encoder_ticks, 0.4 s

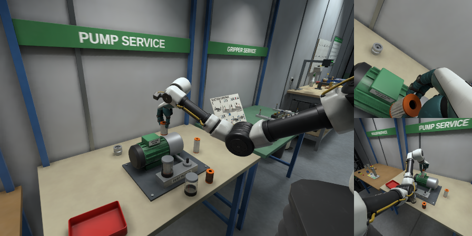R joints 45 18 73 -4 -86 27, 609 -434 264, -1 0 -100, 79 -61 0, 29, tips 15 24 124, 25 68 125, 6 68 125, -10 43 56, -22 42 51. Torso joints 452. Base. Camera 313 298 593, 28 -89 -35, -95 -31 4
2562,2255,2878,2003,1065,2357,29,15,24,124,25,68,125,6,68,125,-10,43,56,-22,42,51,452,0,0,2048

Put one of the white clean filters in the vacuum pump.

2377,2328,3078,2089,1042,2399,15,18,50,116,22,55,121,6,57,120,-10,43,55,-21,41,51,452,0,0,2048
